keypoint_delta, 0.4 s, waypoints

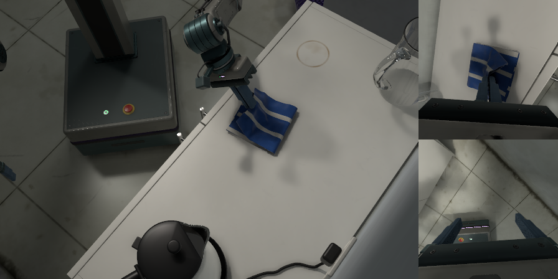R -701 1139 430, 0 100 0, -99 0 -11, 110. L 7 981 545, 45 81 -38, -77 57 30, 2. Camera 1839, -8 91 42, 100 9 0

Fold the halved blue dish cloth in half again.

R500500500500500500500500500 L488523502497501500491507502
